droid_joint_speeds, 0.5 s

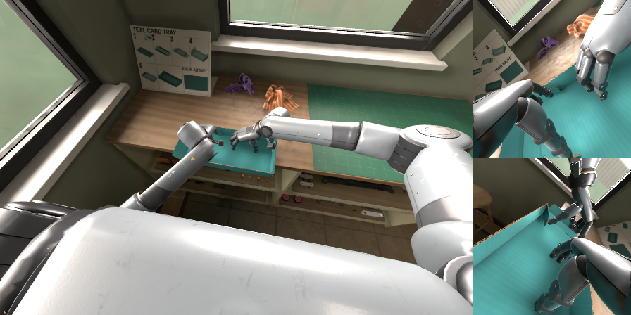R joints 66 39 -87 94 90 -34 -28, 512 45 818, 1 1 -100, 3 100 1, 83, tips 17 -4 123, 28 95 125, 6 96 124, -17 97 121. L joints -2 28 -28 117 -1 -71 43, 507 197 832, 2 0 -100, -100 -8 -2, 71, tips 17 13 122, 29 -106 124, 6 -44 75, -13 -41 67. Torso joints 684. Base. Head 10 60. Camera 114 11 1422, 49 9 -87, 17 -98 0

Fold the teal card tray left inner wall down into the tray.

[0.00, 0.00, 0.00, 0.00, 0.00, 0.00, 0.00, 0.15, 0.000, 0.000, 0.000, 0.000, 0.000, 0.000, 0.000, 0.000, 0.000, 0.000, 0.000, 0.000, -0.06, 0.00, -0.02, 0.06, -0.04, -0.01, 0.01, 0.24, -0.001, 0.000, 0.000, 0.000, 0.000, 0.000, 0.000, 0.000, 0.000, 0.000, 0.000, 0.000, 0.000, 0.000, 0.000, 0.000, 0.00, 0.00]
